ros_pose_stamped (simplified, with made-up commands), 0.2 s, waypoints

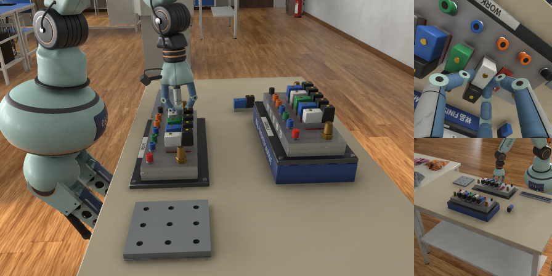R 326 -232 899, 4 -6 -100, -2 100 -6, 16, tips 0 -23 146, 5 11 140, -6 11 140. Base. Camera 376 -1178 1294, 2 90 -44, 100 -3 -2
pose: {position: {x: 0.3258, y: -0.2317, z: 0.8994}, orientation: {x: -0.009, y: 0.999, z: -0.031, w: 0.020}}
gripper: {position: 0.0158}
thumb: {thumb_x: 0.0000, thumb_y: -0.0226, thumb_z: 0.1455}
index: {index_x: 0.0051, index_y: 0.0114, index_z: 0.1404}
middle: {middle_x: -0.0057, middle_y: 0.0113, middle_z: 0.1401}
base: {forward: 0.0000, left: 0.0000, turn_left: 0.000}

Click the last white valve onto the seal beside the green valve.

pose: {position: {x: 0.3257, y: -0.2317, z: 0.9011}, orientation: {x: -0.010, y: 0.999, z: -0.028, w: 0.019}}
gripper: {position: 0.0010}
thumb: {thumb_x: 0.0000, thumb_y: -0.0011, thumb_z: 0.1350}
index: {index_x: -0.0085, index_y: -0.0027, index_z: 0.1289}
middle: {middle_x: 0.0074, middle_y: -0.0022, middle_z: 0.1298}
base: {forward: 0.0001, left: 0.0000, turn_left: 0.000}
